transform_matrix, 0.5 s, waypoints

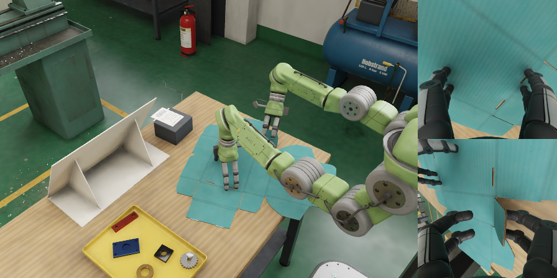R 567 -107 47, -21 53 -82, 30 -76 -57, 44, tips 18 -30 130, 18 31 131, -18 30 131, -18 -30 130. L 608 115 14, 0 0 -100, -79 61 0, 126, tips 18 74 146, 18 -74 146, -18 -74 146, -18 74 146. Base. Camera 74 871 1018, 47 -57 -67, -77 -63 0
right matrix: 0.929 0.303 -0.211 0.567 0.369 -0.760 0.534 -0.107 0.001 -0.575 -0.818 0.047; gripper: 0.044; thumb: 0.018 -0.030 0.130; index: 0.018 0.031 0.131; middle: -0.018 0.030 0.131; ring: -0.018 -0.030 0.130
left matrix: -0.609 -0.793 0.001 0.608 -0.793 0.609 0.000 0.115 -0.001 -0.001 -1.000 0.014; gripper: 0.126; thumb: 0.018 0.074 0.146; index: 0.018 -0.074 0.146; middle: -0.018 -0.074 0.146; ring: -0.018 0.074 0.146
base: 0.000 0.000 0.000

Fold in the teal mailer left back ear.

right matrix: 0.929 0.303 -0.212 0.566 0.370 -0.770 0.520 -0.103 -0.006 -0.561 -0.827 0.049; index: 0.018 0.029 0.130
left matrix: -0.607 -0.795 0.000 0.606 -0.795 0.607 -0.003 0.114 0.003 -0.002 -1.000 0.006; gripper: 0.118; thumb: 0.019 0.070 0.148; index: 0.018 -0.072 0.147; middle: -0.018 -0.073 0.147; ring: -0.018 0.070 0.148
